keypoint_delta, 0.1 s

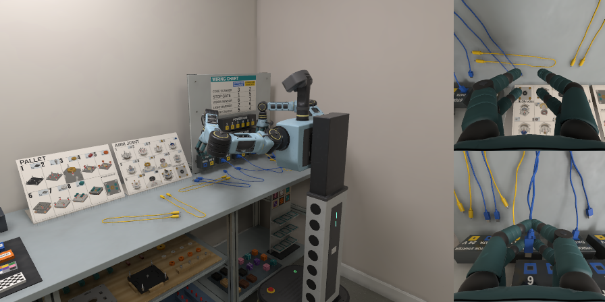R 238 445 2050, -1 100 1, -73 0 -68, 0, tips 19 -1 131, 19 8 133, -19 12 130, -19 -14 130. L -125 420 1548, -19 96 20, -73 0 -68, 24, tips 19 20 131, 19 -20 131, -19 -20 131, -19 20 131. Base. Camera 626, -1 25 97, 100 2 0

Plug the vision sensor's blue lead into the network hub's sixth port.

R497500503501500498501500498t500528480i500459466m500463473r500537474 L500500500t500500500i500500500m500499500r500500500 B500500500
